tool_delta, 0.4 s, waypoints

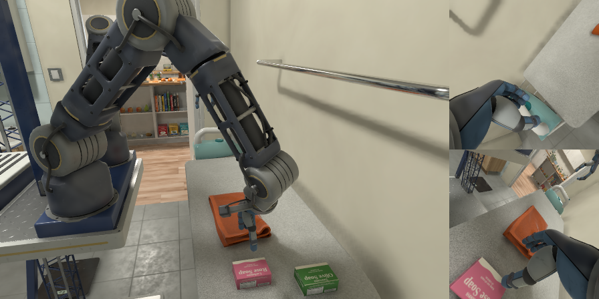R 50 406 500, 2 100 -9, -19 9 98, 70, tips 12 -1 104, 18 81 106, 3 81 105, -11 81 102. L -92 232 1098, -26 97 -5, -95 -26 -17, 33, tips 12 -16 104, 18 -62 106, 3 -63 105, -10 -63 102. Camera 1355, 0 36 93, 100 1 0

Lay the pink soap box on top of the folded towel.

R513463481490500502502t500498500i500501500m500501500r500501500 L499501500t500501500i500500500m500500500r500500500
